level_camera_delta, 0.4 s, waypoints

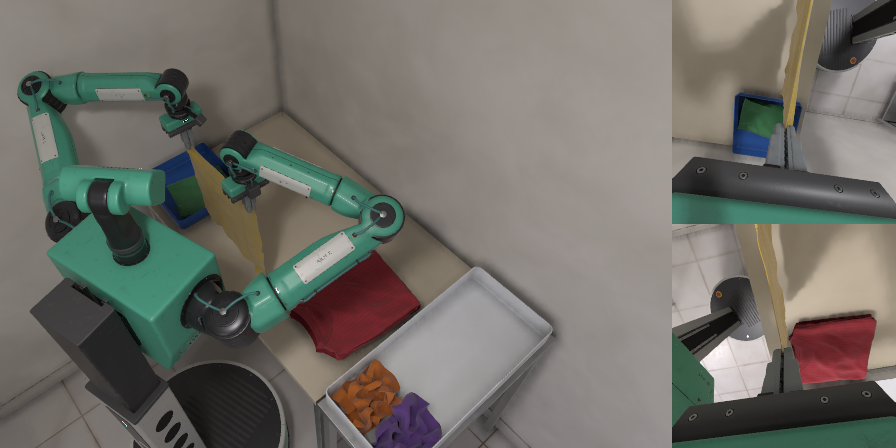R -229 1127 936, 0 100 0, 77 0 64, 2. L -429 1130 1175, 0 100 0, -77 0 -64, 2. Base. Camera 1543, 0 79 61, 100 0 0

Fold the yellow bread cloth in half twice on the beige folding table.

R500500500500500500503 L500500500500500500498 B500500500
